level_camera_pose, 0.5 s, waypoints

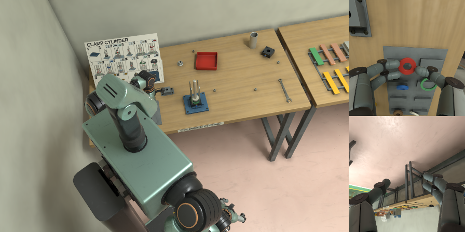R 137 1371 391, 33 85 42, -79 0 61, 70, tips 0 -44 145, 12 43 147, -12 43 147. L -247 1417 1001, 0 100 0, 15 0 -99, 27, tips 0 24 130, 12 -21 131, -12 -19 130. Base. Camera 2317, -7 84 54, 100 9 0
R534843348533585542421500561070t500500500i500500500m500500500 L438854500500600500515500401027t500500500i500500500m500500500 B500500500

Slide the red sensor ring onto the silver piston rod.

Rt500501500 L465813503500600500515500401012t500497499i500502499m500503499
